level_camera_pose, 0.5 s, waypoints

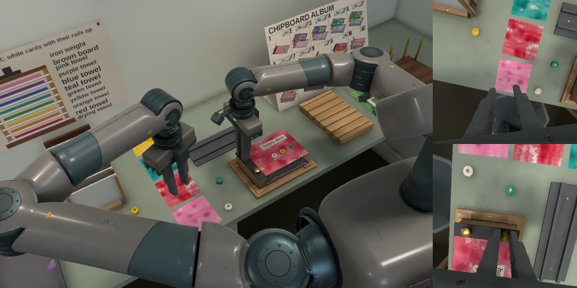R 19 889 785, 0 100 0, -50 0 87, 17. L -150 799 607, 0 100 0, 62 0 79, 32. Camera 966, -5 73 68, 100 7 0
R505722446500600500450500587017 L462700402500600500562500579032

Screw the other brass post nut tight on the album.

R505722446500600499409500542032
